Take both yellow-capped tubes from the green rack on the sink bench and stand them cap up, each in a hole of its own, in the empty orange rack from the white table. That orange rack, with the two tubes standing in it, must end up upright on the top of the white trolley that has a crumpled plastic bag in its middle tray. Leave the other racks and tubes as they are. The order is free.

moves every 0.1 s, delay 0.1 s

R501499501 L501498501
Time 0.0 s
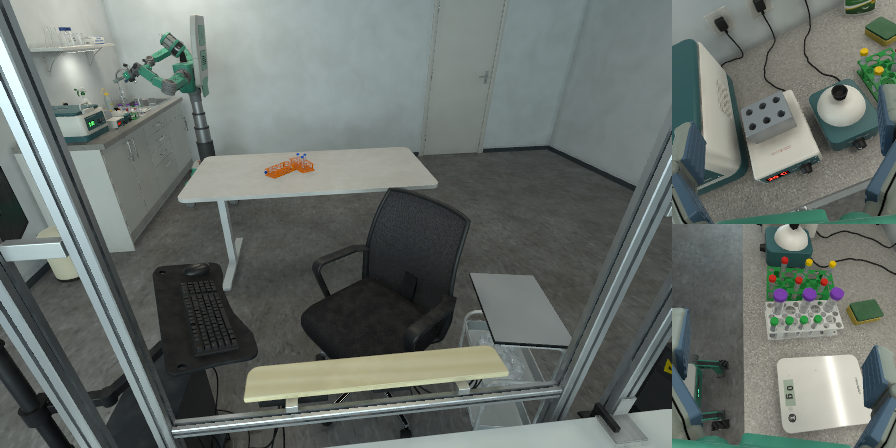C529 R044591999491552415401505513116e105537999 L064588999411544507513511599116e180594973

B502505500
B506517500
B510530500
B512535500
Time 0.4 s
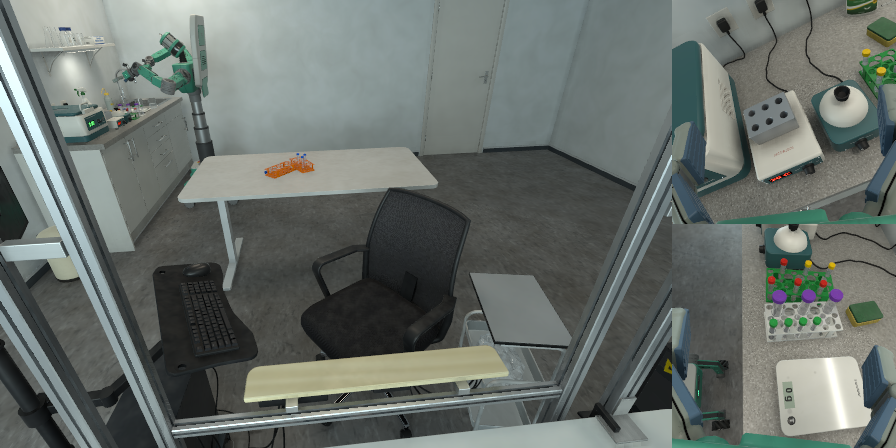C529 R044592999491552415401505513116e104537999 L063586999411544507513512598116e180594970

R502497488 B510529500
B505516500
hold
hold
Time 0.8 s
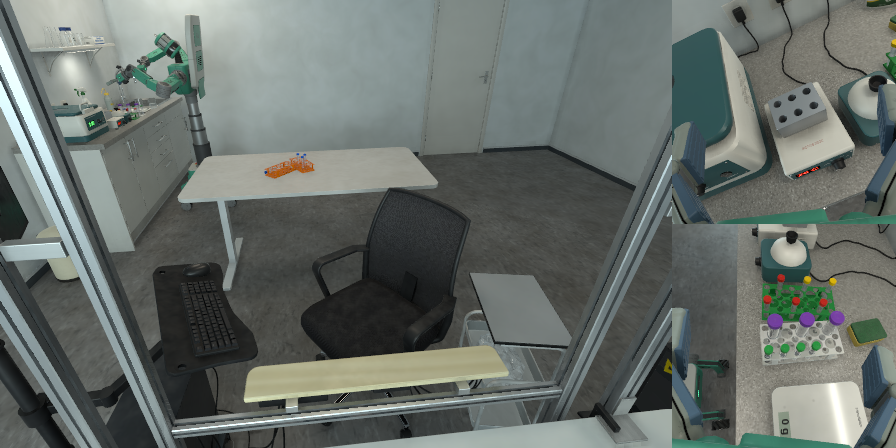C529 R041591999491554416401505513116e101537999 L061589998411544508513509599116e178594958

L500492518
hold
hold
hold
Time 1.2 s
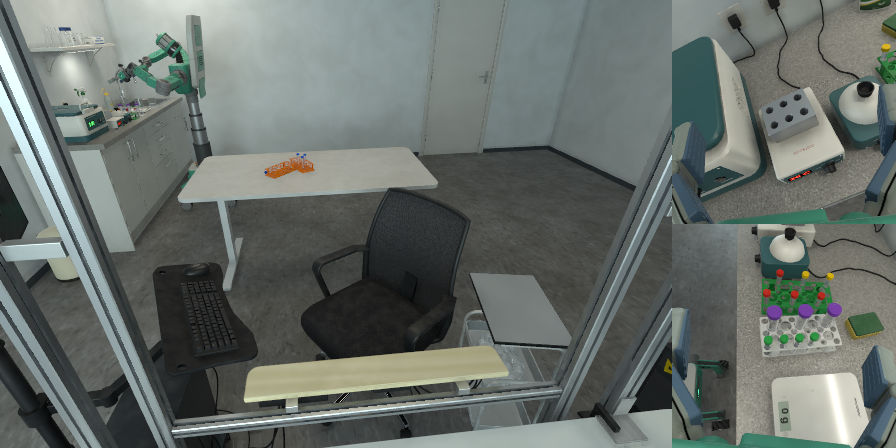C529 R041592999491552415401505514116e102538999 L061587999411544507513512598116e176592959

hold
hold
hold
R499501496499503502500 L492504504500500497494
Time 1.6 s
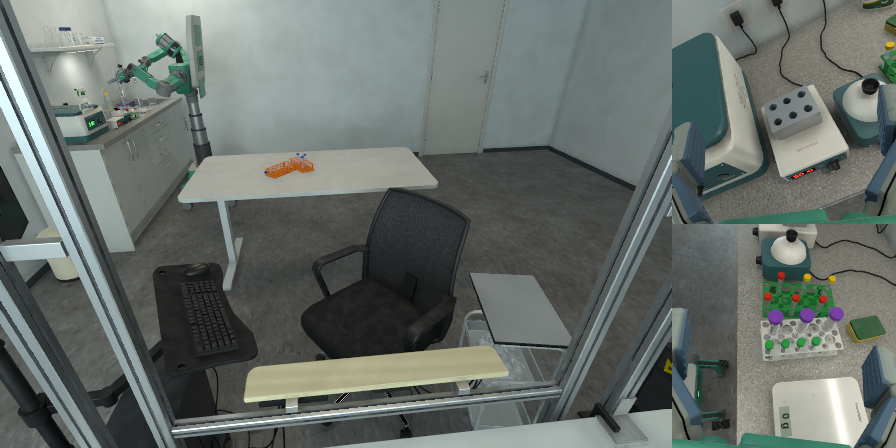C529 R041591999491553415401505513116e102537999 L061588999411544507513511599116e177594958

R497504492497507504493 L482510508500499492483
R494507486496511505500 L471517511500499488500
R492508482496514507488 L464522512500499486476
R492508478495515508500 L461525512500499484500
